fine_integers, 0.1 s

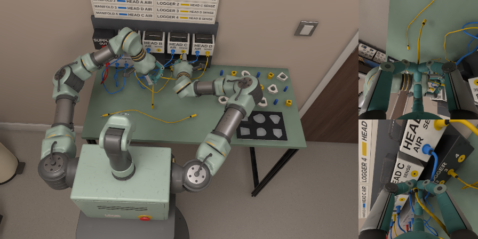R 681 -175 1048, 96 2 -26, -26 8 -96, 3, tips 0 -10 145, 3 1 144, -12 9 145. L 513 -59 1087, 0 -42 -91, 50 78 -36, 0, tips 0 7 134, 7 -5 134, -7 -5 134. Base. Camera -284 -134 2035, 53 -3 -85, 2 -100 5
68114,-17495,104770,-13379,14382,-10036,330,0,-1044,14539,341,149,14450,-1196,869,14549,51299,-5893,108686,7737,28616,-6260,33,0,729,13395,732,-454,13427,-692,-507,13407,0,0,0

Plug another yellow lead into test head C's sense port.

68129,-17501,104790,-13389,14344,-10021,0,0,-169,14064,-644,-360,13793,-38,22,13857,51319,-5868,108699,7730,28618,-6259,0,0,190,13021,74,-53,12932,-77,-46,12935,8,2,2
